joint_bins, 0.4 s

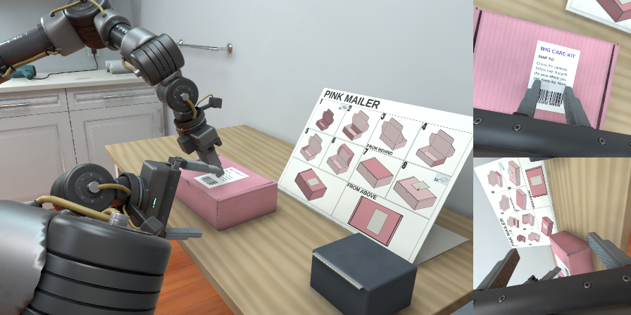R joints 82 35 -120 137 80 -79 -62, 559 -147 129, 91 24 -34, -33 -8 -94, 110. L joints 115 0 -121 82 -66 5 6, 644 68 102, 40 10 -91, 25 -97 0, 36. Torso joints 604. Base. Camera 409 -725 425, 33 88 -34, 94 -35 0

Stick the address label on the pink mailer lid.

129 129 128 128 123 128 133 255 125 129 130 138 127 121 137 84 128 128 128 128
